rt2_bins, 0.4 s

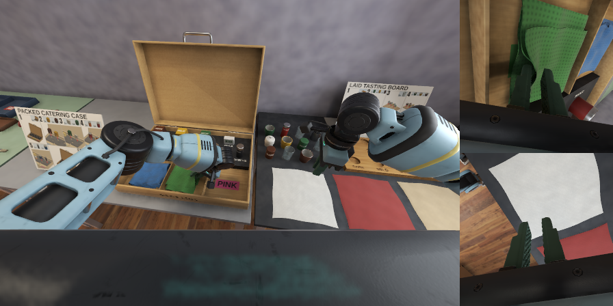R 380 -279 1034, 0 -1 -100, 94 -35 1, 16. L 477 160 846, 11 67 -73, 12 72 68, 14. Base. Head 0 49. Camera 95 0 1436, 66 0 -75, 0 -100 0

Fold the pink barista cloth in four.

0 128 128 128 128 128 128 218 125 116 142 128 128 126 214 128 128 128 128 128
